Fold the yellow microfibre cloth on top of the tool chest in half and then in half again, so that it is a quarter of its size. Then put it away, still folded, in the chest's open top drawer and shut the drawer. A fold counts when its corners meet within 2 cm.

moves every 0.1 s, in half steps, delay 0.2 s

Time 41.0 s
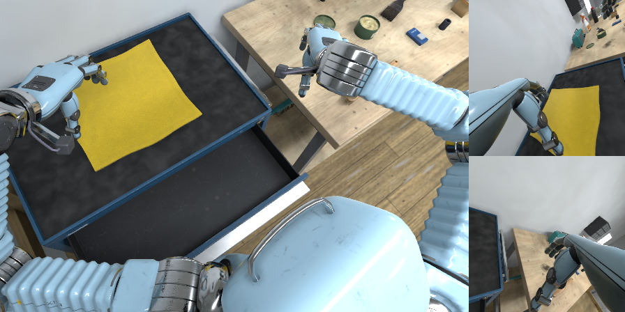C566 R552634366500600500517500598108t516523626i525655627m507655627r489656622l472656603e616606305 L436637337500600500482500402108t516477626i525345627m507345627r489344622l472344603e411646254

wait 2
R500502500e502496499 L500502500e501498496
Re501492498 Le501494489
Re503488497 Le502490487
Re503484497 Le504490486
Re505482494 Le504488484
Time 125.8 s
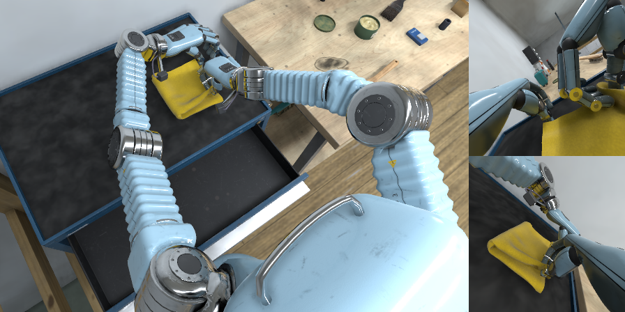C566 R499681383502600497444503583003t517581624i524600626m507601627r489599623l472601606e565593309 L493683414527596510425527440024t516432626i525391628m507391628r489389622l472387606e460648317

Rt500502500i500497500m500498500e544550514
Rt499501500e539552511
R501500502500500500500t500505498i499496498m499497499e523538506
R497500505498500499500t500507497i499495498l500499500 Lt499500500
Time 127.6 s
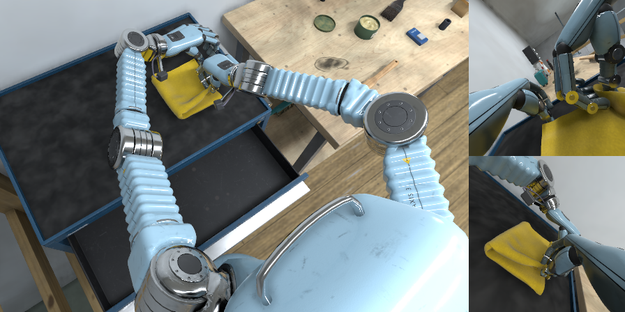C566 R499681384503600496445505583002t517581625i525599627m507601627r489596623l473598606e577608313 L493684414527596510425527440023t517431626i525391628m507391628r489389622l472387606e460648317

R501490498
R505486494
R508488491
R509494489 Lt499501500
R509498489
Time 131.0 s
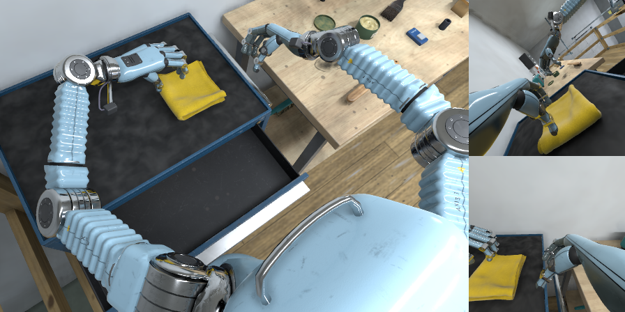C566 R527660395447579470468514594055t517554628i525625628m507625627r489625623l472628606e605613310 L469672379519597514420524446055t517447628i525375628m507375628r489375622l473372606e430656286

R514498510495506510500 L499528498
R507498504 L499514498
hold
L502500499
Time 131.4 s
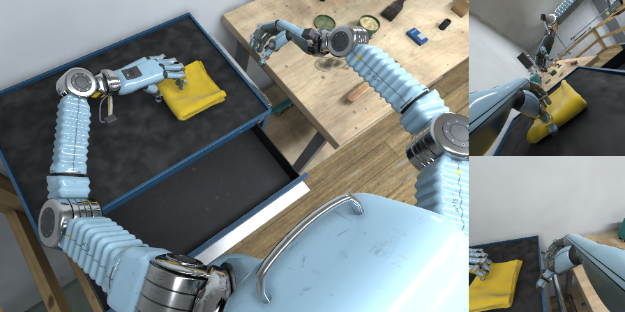C566 R531659398439573469472517594055t517554628i525625628m507625627r489625623l472628606e605617310 L469679377520597513419524446055t517447628i525375628m507375628r489375622l473372606e430660282

hold
hold
L503502495
L506506492
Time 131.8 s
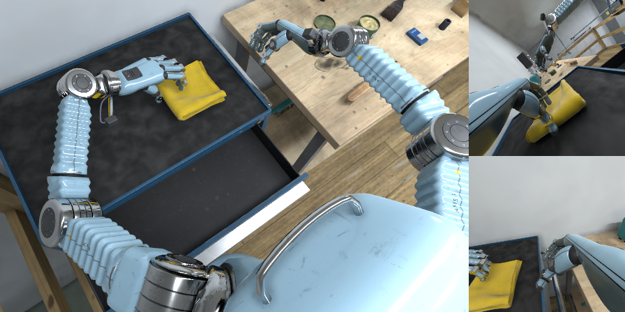C566 R531659398439573469472516595055t517554628i525625628m507625627r489625623l472628606e606617310 L469679377520597513419524446055t517447628i525375628m507375628r489375622l473372606e430660282

L505506494
L501506498
L502508499
L502508501
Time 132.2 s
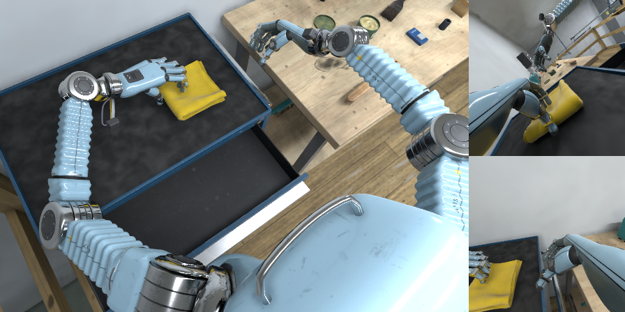C566 R531659398439573469472516595055t517554628i525625628m507625627r489625623l472628606e606617310 L469681376520597513419524446055t517447628i525375628m507375628r489375622l473372606e430661281

L502506501
L504506501502500499500t500496500i500505500m500505500r500505500l500505500
L507504504505500494500
L510500505506500492500t500490499i500510500m500510500r500510500l500509500
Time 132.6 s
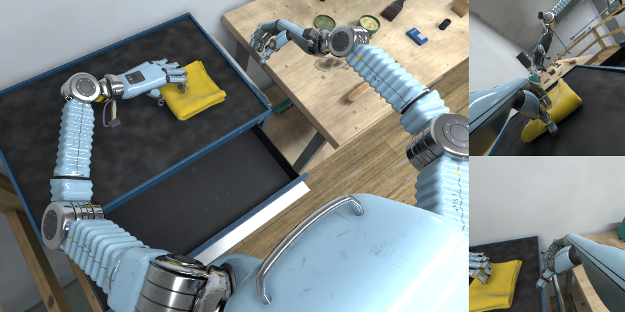C566 R531659398439573469472516595055t517554628i525625628m507625627r489625623l472628606e606617310 L470682376520597514419524446055t517447628i525376628m507375628r489375622l473372606e431662281

L511500507507500489500t500489499i500510500m500510500r500505500l500510500
L512504507507500489500t500489499i500509500m500510500r500509500l500509500
L512508507505500490500t499491501i500510500m500511500r500511500l500510500
L512508507506500492500i500505500m500505500r500505500l500505500
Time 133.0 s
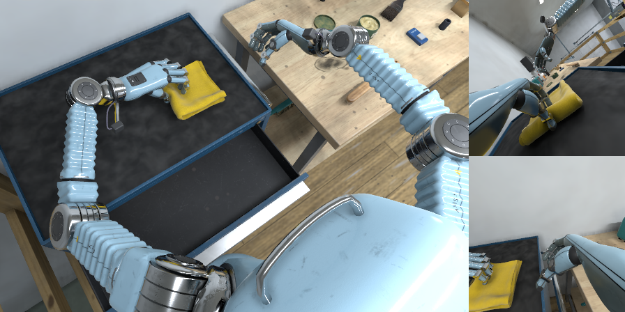C566 R531659398439573469472516595055t517554628i525625628m507625627r489625623l472628606e606617310 L472683378526595518421532447033t517436627i525387628m507387628r489384622l473384606e433665281

L511508507505500494500t500495499i500505500m500506500r500505500l500505500
L507508504503500497500t500496498i500505499m500506499r500505500l500505500
Lt500489497
Lt500499501i500505500m500506500r500505500l500505500
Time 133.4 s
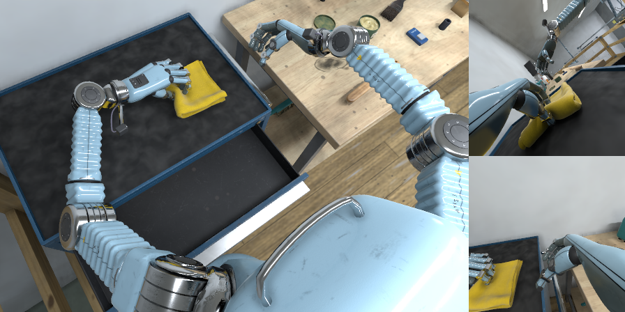C566 R531659398439573469472516595055t517554628i525625628m507625627r489625623l472628606e606617310 L475684380531592522423538449018t516429628i525394628m507395628r489393622l473392606e436668281

Lt501504502i500505500m500501500r500505500l500505500
L502506499i500505500r500505500l500505500
Li500506499r500505500l500505500
Li499506499r500505500l500505500
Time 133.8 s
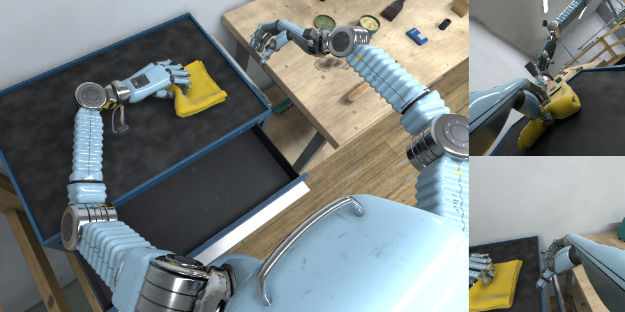C566 R531659398439573469472516595055t517554628i525625628m507625627r489625623l472628606e606617310 L475683380532592523423539449014t515428628i525398628m507397628r489400622l472398606e437668281

Lt501502500i499503500r500505500l500505500
Lt502484495i499506498m499504499r500502500l500499500
L499510498t503476491i498511496m499507498l500498500
Lt503470488i497515495m499509497
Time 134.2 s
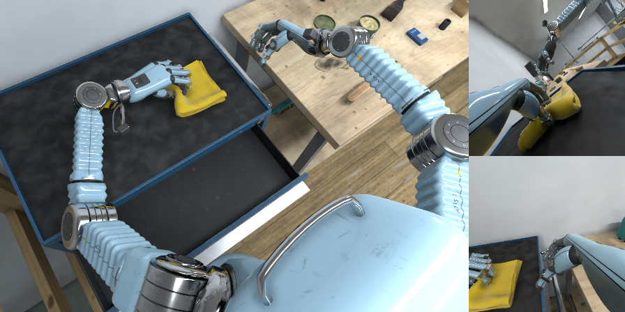C566 R531659398439573469472516595055t517554628i525625628m507625627r489625623l472628606e606617310 L475683380532592523423539449013t515428628i525400628m507397628r489405623l472404606e437668282

Lt503474489
hold
hold
L500482500498502501500
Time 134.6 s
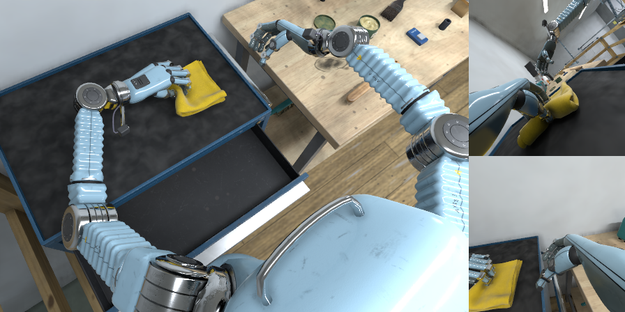C566 R531659398439573469472516595055t517554628i525625628m507625627r489625623l472628606e606617310 L475684380532592522423539449007t515421626i524399627m506397627r489404623l472402606e437668281

L500458500
L506430498499504502500
L514412491495508506500
L525406486490506514500
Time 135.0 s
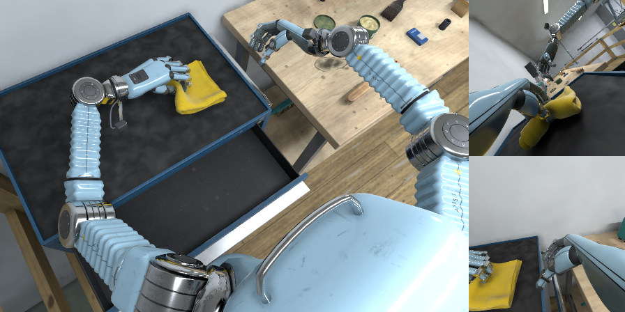C566 R531659398439573469472516595055t517554628i525625628m507625627r489625623l472628606e606617310 L475678380532592521423539450007t515421626i524399628m506397627r489403623l472402606e436667282

L536408483486504523500
L545412476485504526500
L553420469484502524500
L564434462486502523500
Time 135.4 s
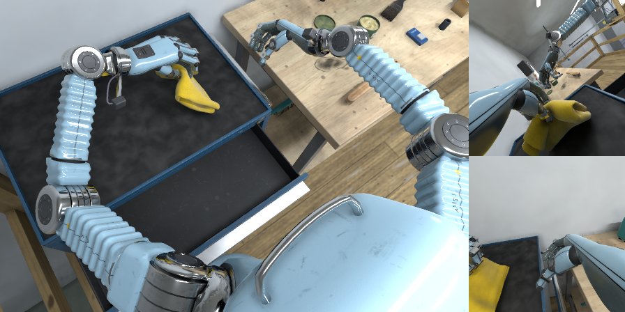C566 R531659398439573469472516595055t517554628i525625628m507625627r489625623l472628606e606617310 L481658376521597512417524450006t515421626i524399627m506397627r489404623l472402606e430655287

L574448456488502522500m500508498
L579468451487502521500
L582486448489502518500
L584498447490500516500
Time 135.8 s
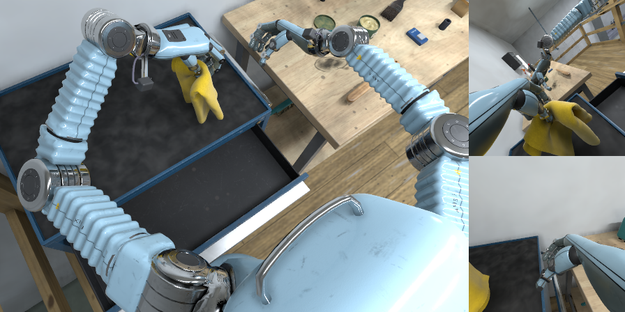C566 R531659398439573469472516595055t517554628i525625628m507625627r489625623l472628606e606617310 L495645367502600502414503450006t515421626i524399627m506398627r489404623l472402606e428640295

L584502447490500514500
L585504445490502514500
L585506445490502516500
L586508446492500515500
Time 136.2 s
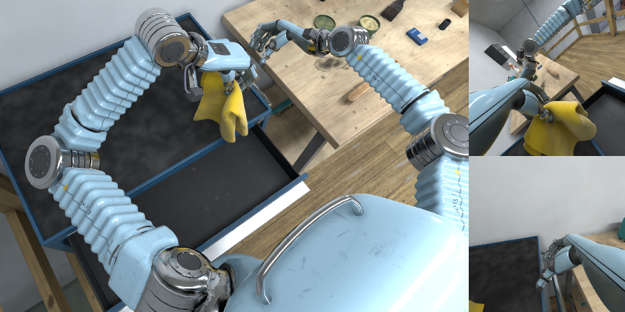C566 R531659398439573469472516595055t517554628i525625628m507625627r489625623l472628606e605617310 L513645355489599494414487450006t515421626i524399627m506398627r489404623l472402606e433634303

L584506447491500513500
L570504456491500511500
L555502467493500511500
L540502475496502507500
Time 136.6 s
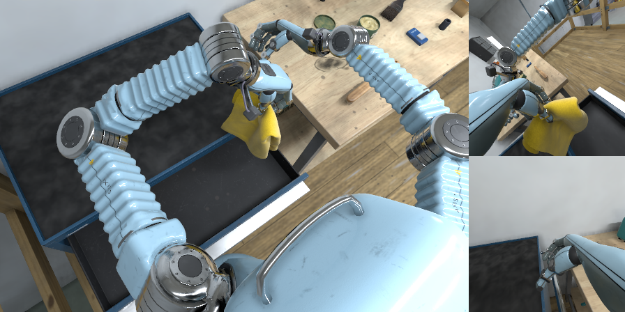C566 R531659398439573469472516595055t517554628i525625628m507625627r489625623l472628606e606617310 L531646343478597487416474451006t515421626i524400627m506398627r489404623l472402606e445631314

L528500481497502505500
L514500490
hold
hold
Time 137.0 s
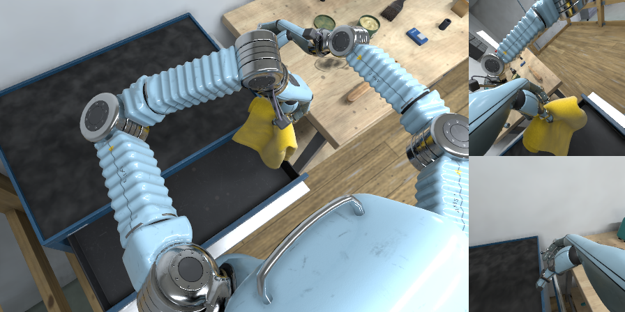C566 R531659398439573469472516595055t517554628i525625628m507625627r489625623l472628606e606617310 L539647338473595484418468453006t515421626i524400627m506398627r489404623l472402606e455628321

hold
hold
hold
hold
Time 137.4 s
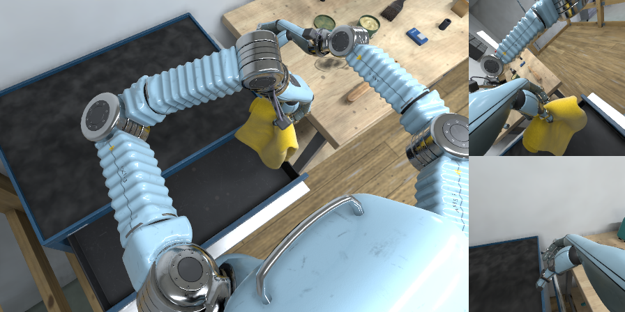C566 R531659398439573469472516595055t517554628i525625628m507625627r489625623l472628606e605617310 L539647338473595484418469453006t515421626i524400627m506398627r489404623l472402606e455628321

hold
hold
hold
hold
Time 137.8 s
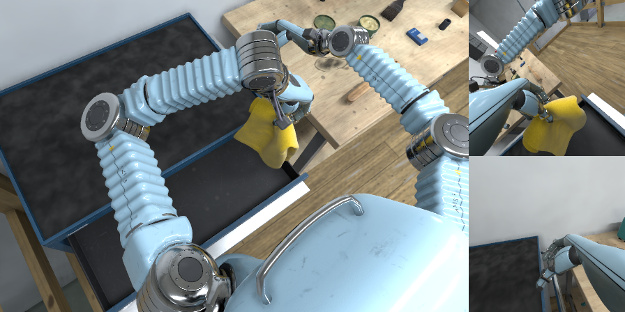C566 R531659398439573469472516595055t517554628i525625628m507625627r489625623l472628606e605617310 L539647338473595484418469453006t515421626i524400627m506398627r489404623l472402606e455628321

hold
hold
hold
hold
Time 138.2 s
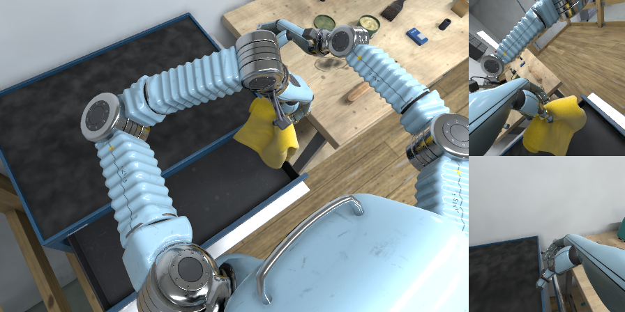C566 R531659398439573469472516595055t517554628i525625628m507625627r489625623l472628606e605617310 L539647338473595484418469453006t515421626i524400627m506398627r489404623l472402606e455628321

hold
hold
hold
hold
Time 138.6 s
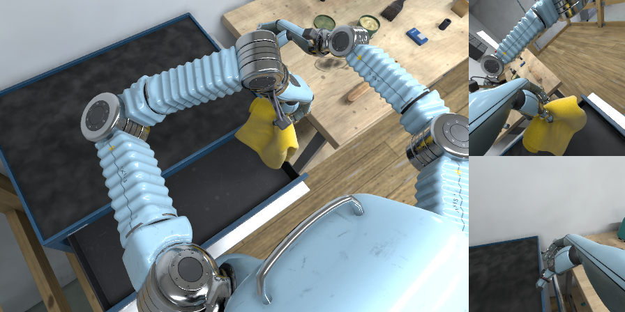C566 R531659398439573469472516595055t517554628i525625628m507625627r489625623l472628606e606617310 L539647338473595484418469453006t515421626i524400627m506398627r489404623l472402606e455628321

hold
hold
hold
hold
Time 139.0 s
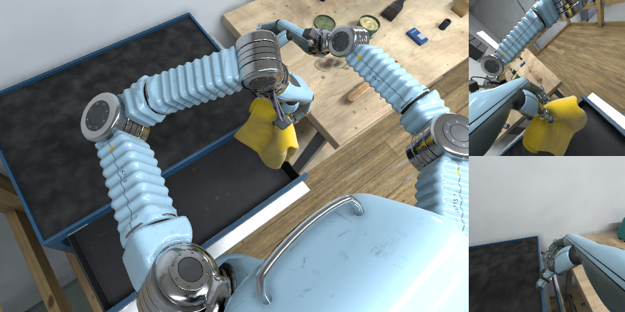C566 R531659398439573469472516595055t517554628i525625628m507625627r489625623l472628606e606617310 L539647338473595484418469453006t515421626i524400627m506398627r489404623l472402606e455628321

L499514496503500495500
L496532495507500488500
L492550494511500482500
L491564492514500477500
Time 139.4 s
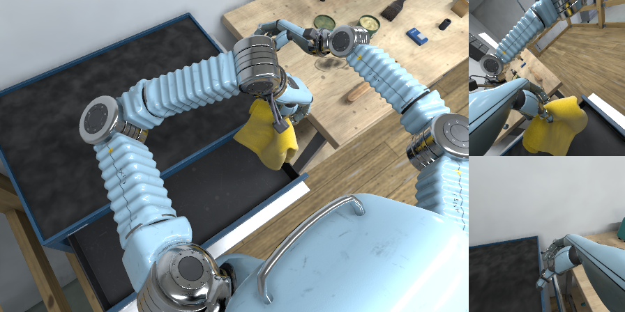C566 R531659398439573469472516595055t517554628i525625628m507625627r489625623l472628606e606617310 L539649338476596486417472452006t515421626i524400627m506398627r489404623l472402606e454630320

L491570490515500474500
L491570490515500473500
L491570490515500473500
L489570493515500474500
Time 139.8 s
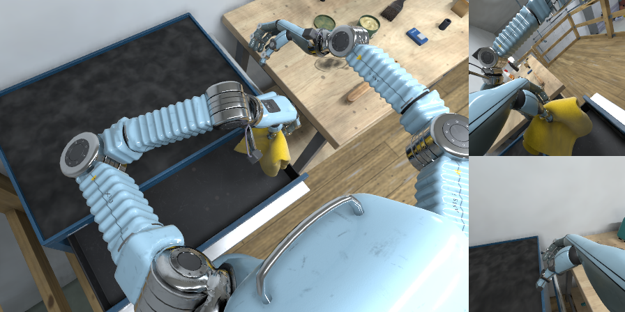C566 R531659398439573469472516595055t517554628i525625628m507625627r489625623l472628606e605617310 L538663337494600497414493450006t515420626i524399628m506397627r489404623l472402606e443644308

L492560494513500479500
L494546494509500483500
L496534495507500488500
L497526497506500492500i498517494
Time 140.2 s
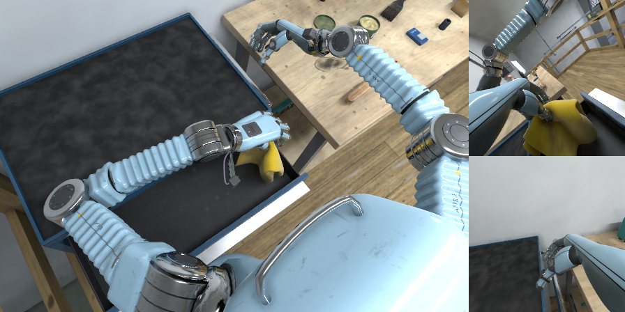C566 R531659398439573469472516595055t517554628i525625628m507625627r489625623l472628606e606617310 L537677336512599507414514451005t515419626i524398628m506397628r489404623l472402606e433658289

L499514498
hold
L500500500500500500500
hold
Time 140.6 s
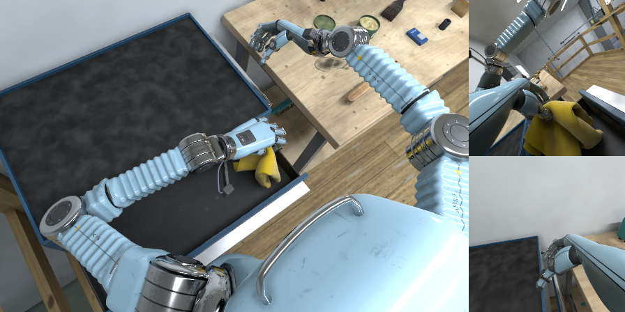C566 R531659398439573469472516595055t517554628i525625628m507625627r489625623l472628606e606617310 L537682335518598510415520451005t515419625i525398628m506396628r489404623l472402606e431662281

hold
hold
hold
hold
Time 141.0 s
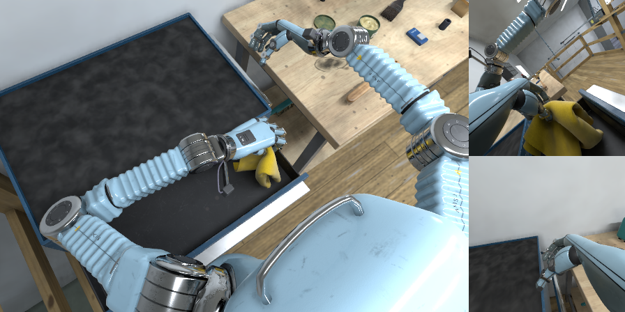C566 R531659398439573469472516595055t517554628i525625628m507625627r489625623l472628606e606617310 L537682335518598510415520451005t515419625i525398628m506396628r489404623l472402606e431662281

hold
hold
hold
hold
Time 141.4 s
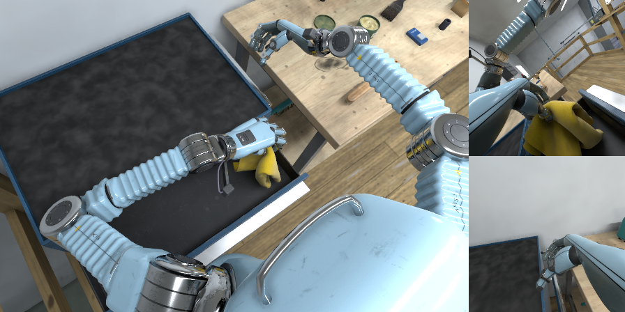C566 R531659398439573469472516595055t517554628i525625628m507625627r489625623l472628606e606617310 L537682335517598510415520451005t515419625i525398628m506396628r489404623l472402606e431662281

hold
hold
hold
hold
hold
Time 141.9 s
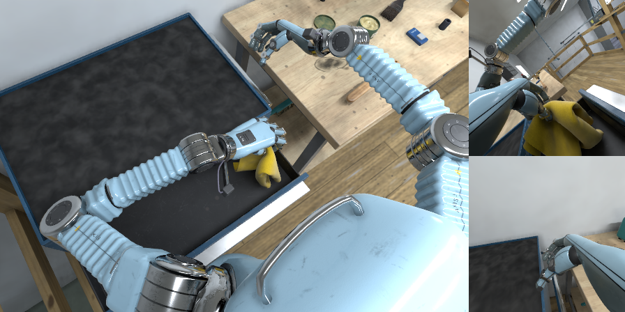C566 R531659398439573469472516595055t517554628i525625628m507625627r489625623l472628606e606617310 L537682335517598510415520451005t515419625i525398628m506396628r489404623l472402606e431662281

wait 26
L493500492497500505500
L487500485491500513500
L481502479488500522500
L477504474484500530500
L475506472482500531500
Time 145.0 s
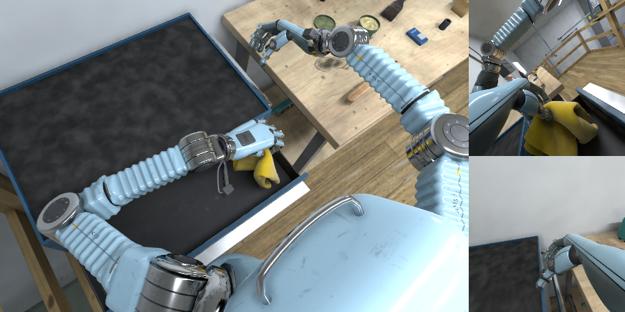C566 R531659398439573469472516595055t517554628i525625628m507625627r489625623l472628606e606617310 L534682333511599506414512451005t515419626i525399628m506396628r489404623l472402606e430661282

L472508471482500531500
L468510470483502528500i498516495
L466512471485502526500
L467516475489500520500
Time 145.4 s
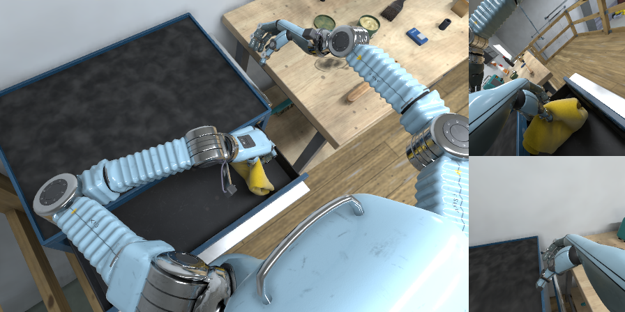C566 R531659398439573469472516595055t517554628i525625628m507625627r489625623l472628606e606617310 L527684326488599493414486450005t515420626i525399627m506397627r489404623l472402606e430653289

L471516480493500512500
L476514484494500508500
L484508490495500506500
L494504494497500505500
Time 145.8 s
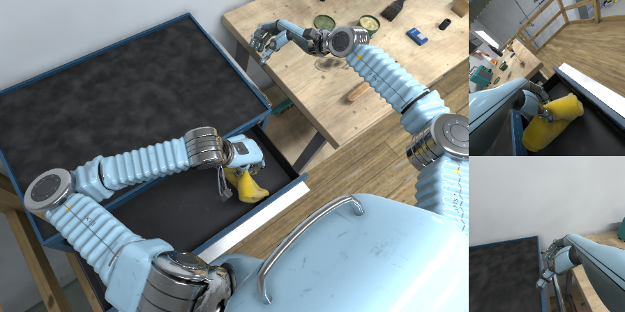C566 R531659398439573469472516595055t517554628i525625628m507625627r489625623l472628606e606617310 L520688321476596486417472452005t515420626i525400627m506397627r489404623l472402606e429649290

hold
hold
hold
L493508498497502503500
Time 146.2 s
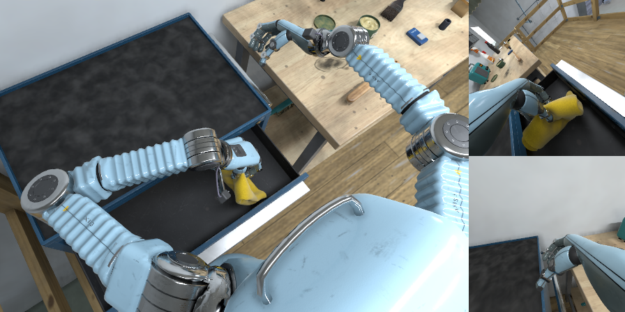C566 R531659398439573469472516595055t517554628i525625628m507625627r489625623l472628606e606617310 L518688320473595485418469452005t515420626i525400627m506397627r489404623l472402606e428648290

L486518496494502508500
L479528492493500512500
L472532490493500512500
L469536487493500512500
